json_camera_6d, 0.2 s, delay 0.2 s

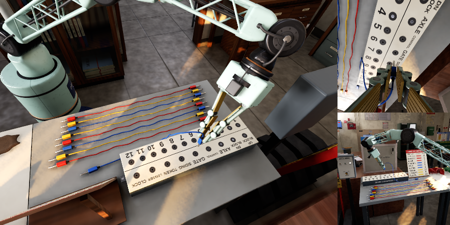R 127 73 609, -44 76 48, 61 64 -46, 13. Base. Camera 700, 5 -62 -79
{"arm": {"position": [0.127, 0.073, 0.609], "rotation": [0.660, -0.089, 0.746, 0.611, 0.641, -0.464], "gripper": 0.013}, "base": [0.000, 0.000, 0.000]}

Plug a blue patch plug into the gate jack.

{"arm": {"position": [0.122, 0.101, 0.642], "rotation": [0.661, -0.098, 0.744, 0.618, 0.634, -0.465], "gripper": 0.000}, "base": [0.000, 0.000, 0.000]}
